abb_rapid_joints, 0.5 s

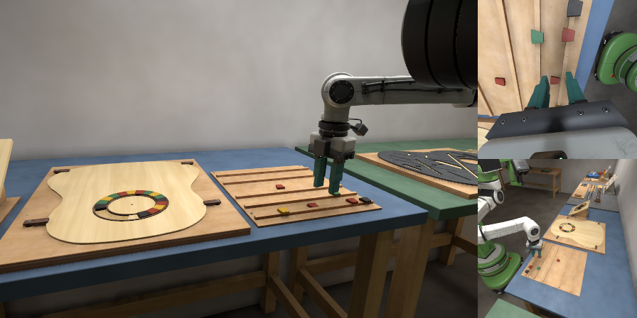R joints 84 85 -102 133 78 -85 -52, 692 -177 51, 1 0 -100, -98 -20 -1, 34. Torso joints 424. Base. Camera 167 315 295, 87 -42 -27, -43 -90 4
MoveAbsJ [84.3,84.7,-101.5,133.4,78.0,-85.1,-51.6], vmax, fine, tool0;
g_MoveTo 33.6;
Set_torso [423.6];
Set_base [0.0,0.0,0.0];

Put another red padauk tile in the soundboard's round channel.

MoveAbsJ [91.8,83.4,-102.4,129.2,76.8,-84.5,-47.4], vmax, fine, tool0;
g_MoveTo 34.1;
Set_base [0.0,-0.1,0.0];
